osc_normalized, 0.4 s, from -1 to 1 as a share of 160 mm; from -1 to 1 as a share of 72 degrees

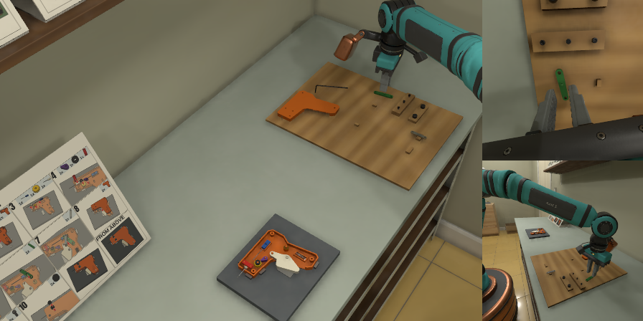R 796 -257 48, -1 0 -100, -51 86 0, 19. Camera -66 717 1060, 60 -34 -73, -53 -85 -4

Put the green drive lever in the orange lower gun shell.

[-0.001, 0.000, -0.116, 0.000, 0.000, 0.000, 0.65]
